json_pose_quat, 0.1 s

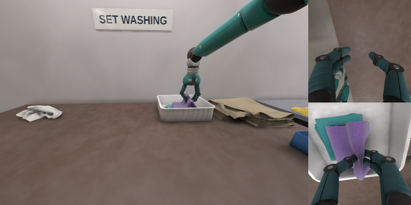R 457 -581 95, 0 1 -100, -73 -69 -1, 9, tips 0 -13 144, 12 13 146, -12 13 145. L 604 258 217, 20 3 -98, 64 -76 11, 44, tips 0 31 145, 12 -30 147, -12 -30 147. Base. Head -42 20. Camera 177 -62 282, 70 -63 -34, -67 -74 0
{"right": {"position": [0.457, -0.581, 0.095], "rotation": [0.003, -0.918, 0.397, 0.001], "gripper": 0.009, "thumb": [0.000, -0.013, 0.144], "index": [0.012, 0.013, 0.146], "middle": [-0.012, 0.013, 0.145]}, "left": {"position": [0.604, 0.258, 0.217], "rotation": [0.021, 0.934, 0.344, 0.098], "gripper": 0.044, "thumb": [0.000, 0.031, 0.145], "index": [0.012, -0.030, 0.147], "middle": [-0.012, -0.030, 0.147]}, "base": [0.000, 0.000, 0.000], "head": [-0.733, 0.348]}

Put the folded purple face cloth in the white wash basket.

{"right": {"position": [0.457, -0.581, 0.093], "rotation": [0.012, -0.918, 0.397, -0.002], "gripper": 0.000, "thumb": [0.000, -0.006, 0.141], "index": [0.012, 0.007, 0.143], "middle": [-0.012, 0.007, 0.143]}}
